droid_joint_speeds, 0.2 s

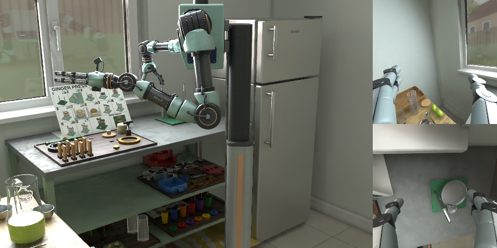R joints 8 68 61 57 -90 114, 359 -729 218, -12 -12 -99, -75 -63 17, 125, tips 0 -72 146, 12 71 147, -12 71 147. L joints -14 8 132 -4 -23 91, 548 250 418, 100 -2 8, -1 -98 -18, 126, tips 0 75 145, 12 -74 147, -12 -74 147. Torso joints 897. Base. Camera 24 1784 650, 5 -96 -26, -100 -5 -1

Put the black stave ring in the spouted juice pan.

[0.24, -0.11, 0.11, -0.30, -0.24, -0.30, 0.00, 0.000, 0.000, 0.000, 0.000, 0.000, 0.000, 0.000, 0.000, 0.000, 0.00, -0.01, 0.00, 0.01, 0.00, -0.02, 0.00, 0.000, 0.000, 0.000, 0.000, 0.000, 0.000, 0.000, 0.000, 0.000, 0.000, 0.000, 0.000, 0.00]
